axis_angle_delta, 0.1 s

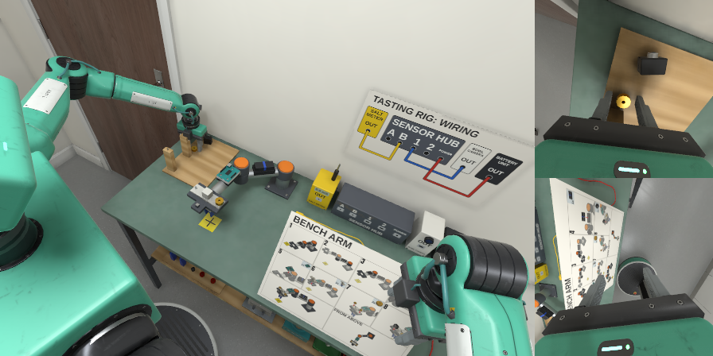R 440 -459 367, -1 0 -100, -81 -59 1, 70. L 624 429 26, 0 0 -100, 39 -92 0, 43. Base. Camera 140 -346 880, 52 39 -76, 69 -72 10

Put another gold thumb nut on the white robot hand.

right position: 0.0 0.0 0.0
left position: 0.0 0.0 -0.2; rotation: 0.22 0.98 -0.01 0.1; gripper: 0.3
base: 0.0 0.0 0.0
